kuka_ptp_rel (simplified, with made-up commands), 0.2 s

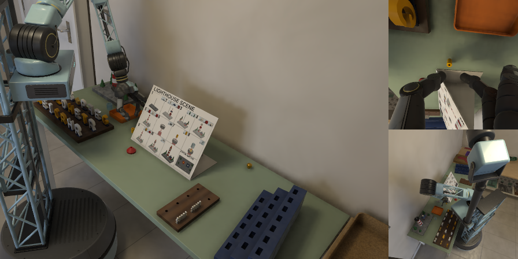R joints -69 56 -34 140 -46 -13 57, 426 150 99, 21 -24 -95, 81 59 3, 32, tips 0 -29 176, 30 115 165, 0 26 178, -30 121 161. Torso joints 641. Base. Camera 332 -1312 951, 24 81 -54, 97 -24 8

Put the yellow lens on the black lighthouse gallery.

PTP_REL {A1 -0.83, A2 4.62, A3 -1.29, A4 0.47, A5 6.38, A6 -5.09, A7 -7.28}
GRIP(31.9)
SET_ring({ring_x 0.0, ring_y 1.2, ring_z -1.0})
SET_torso({t1 1.2})
